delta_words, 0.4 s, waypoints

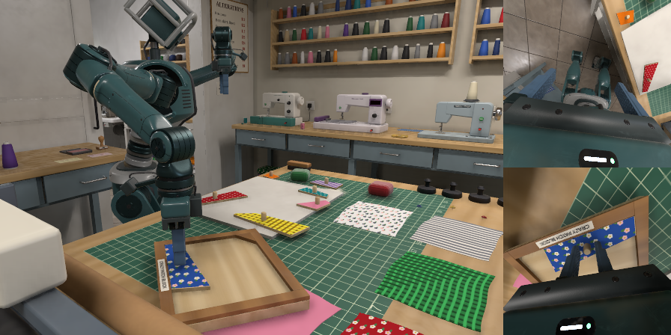R -137 313 599, 1 100 0, -17 0 99, 28. L -109 30 1410, 0 100 0, 18 0 -98, 110. Base. Camera 1201, 0 24 97, 100 1 0

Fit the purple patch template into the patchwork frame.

R right 27 up 47 away 42 ccw 1 open 7 L right 0 B500500500
